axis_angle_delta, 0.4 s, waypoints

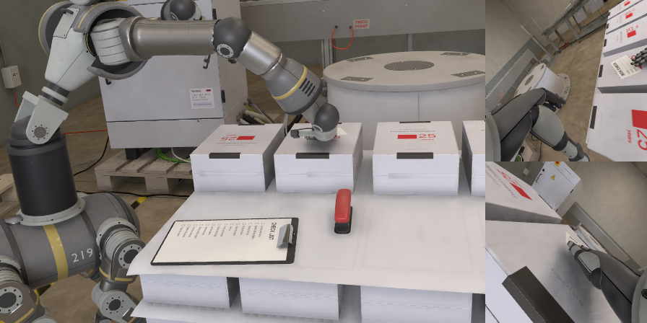R 684 -440 681, 14 18 -97, 59 77 23, 25, tips 46 87 62, 23 120 82, 4 129 85, -15 122 82, -33 102 73. L 590 -94 928, 0 0 -100, -100 0 0, 81, tips 13 10 103, 18 -89 104, 3 -89 105, -11 -90 102, -24 -88 86. Camera -294 -1655 1222, 48 81 -33, 84 -54 -9

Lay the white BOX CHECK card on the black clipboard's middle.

right position: -0.3 -0.3 -0.1; rotation: -0.69 0.72 -0.05 0.5; gripper: 2.2; thumb: 0.0 0.0 0.0; index: 0.0 0.1 -0.1; middle: -0.1 -0.5 0.6; ring: 0.0 0.0 -0.1; little: 0.0 -0.1 0.0
left position: 0.0 0.0 0.0
